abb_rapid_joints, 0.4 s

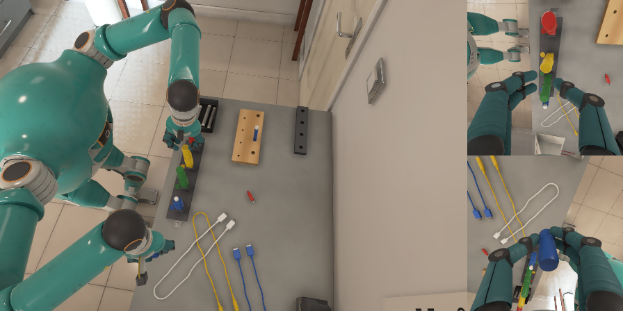R joints 125 99 -70 112 113 -103 -155, 438 -337 193, 0 0 -100, -94 -34 0, 15, tips 0 -16 145, 12 15 145, -12 18 146. L joints 145 41 -83 88 -57 94 79, 441 -29 194, -13 0 -99, 99 1 -13, 24, tips 0 21 146, 12 -20 146, -12 -21 146. Torso joints 330. Base. Camera 639 -433 948, -6 46 -89, 99 15 2
T_ROB_R: MoveAbsJ [125.3,99.3,-69.6,112.0,112.7,-103.4,-154.8], vmax, fine, tool0;
T_ROB_R: g_MoveTo 15.5;
T_ROB_R: Set_thumb [0.0,-16.2,144.6];
T_ROB_R: Set_index [11.5,14.8,145.1];
T_ROB_R: Set_middle [-11.5,17.9,146.1];
T_ROB_L: MoveAbsJ [144.9,41.0,-83.5,88.3,-56.5,93.6,79.2], vmax, fine, tool0;
T_ROB_L: g_MoveTo 24.5;
T_ROB_L: Set_thumb [0.0,21.1,145.5];
T_ROB_L: Set_index [11.5,-20.5,146.2];
T_ROB_L: Set_middle [-11.5,-20.5,146.2];
Set_torso [330.2];
Set_base [0.0,0.0,0.0];

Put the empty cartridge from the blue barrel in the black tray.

T_ROB_R: MoveAbsJ [125.3,99.3,-69.6,112.0,112.7,-103.4,-154.9], vmax, fine, tool0;
T_ROB_R: g_MoveTo 0.5;
T_ROB_R: Set_thumb [0.0,-0.2,137.6];
T_ROB_R: Set_index [11.5,5.9,141.5];
T_ROB_R: Set_middle [-11.5,0.9,139.2];
T_ROB_L: MoveAbsJ [146.7,23.6,-83.3,69.6,-57.1,94.6,78.5], vmax, fine, tool0;
T_ROB_L: g_MoveTo 24.6;
T_ROB_L: Set_thumb [0.0,21.4,145.6];
T_ROB_L: Set_index [11.5,-20.7,146.0];
T_ROB_L: Set_middle [-11.5,-20.4,146.2];
Set_base [0.0,0.1,0.0];
